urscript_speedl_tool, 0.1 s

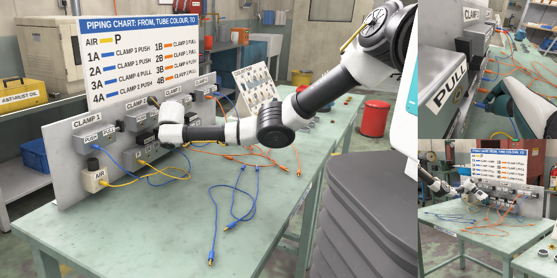R -129 465 1052, -37 88 29, 60 0 80, 0, tips 5 43 124, 16 56 126, 6 45 70, -10 41 61, -21 40 56. Base. Camera 528, 0 38 92, 100 -1 0

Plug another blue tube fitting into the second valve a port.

speedl(in_tool([-0.005, 0.001, 0.001, 0.00, 0.00, 0.00]), a=5)
rq_move(255)
set_thumb([0.004, 0.011, 0.003])
set_index([0.002, -0.017, -0.003])
set_middle([0.000, 0.000, 0.000])
set_ring([0.000, 0.000, 0.000])
set_little([0.000, 0.000, 0.000])
set_base([0.000, 0.000, 0.00])
